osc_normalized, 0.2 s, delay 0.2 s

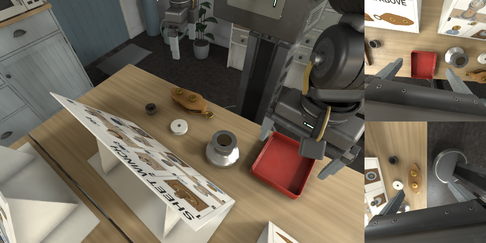R 408 -53 208, 0 0 -100, -93 -36 0, 110. L 525 372 192, 0 0 -100, 0 -100 0, 110. Base. Camera 795 387 546, -39 -50 -78, -73 68 -8

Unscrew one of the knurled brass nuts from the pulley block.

[0.016, 0.006, -0.025, 0.000, 0.000, -0.230, -1.00, 0.000, 0.000, 0.000, 0.000, 0.000, 0.000, -1.00, 0.000, 0.000, 0.000]
